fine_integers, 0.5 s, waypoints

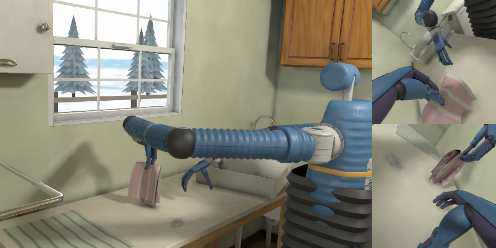R 622 201 77, -2 -3 -100, 64 77 -4, 116, tips 15 -26 139, 23 111 142, 6 111 142, -11 111 137. L 757 435 207, -1 1 -100, 0 100 1, 2, tips 14 -31 144, 18 -49 142, 5 -46 141, -11 -44 138. Camera -521 1585 703, 66 -73 -16, -73 -68 5
62176,20106,7744,-10609,-29430,533,11620,1482,-2627,13882,2344,11112,14237,624,11072,14232,-1082,11130,13708,75696,43500,20665,45,-31362,-154,175,1439,-3102,14449,1798,-4922,14204,518,-4632,14120,-1090,-4378,13803

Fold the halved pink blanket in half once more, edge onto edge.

67380,28191,7661,-6538,-30611,745,11620,1485,-2657,13907,2339,11031,14238,622,11066,14227,-1079,11115,13701,75659,50491,18754,47,-31380,-246,0,1745,-6576,13840,1854,-3064,13287,516,-3741,13706,-1070,-4223,13735
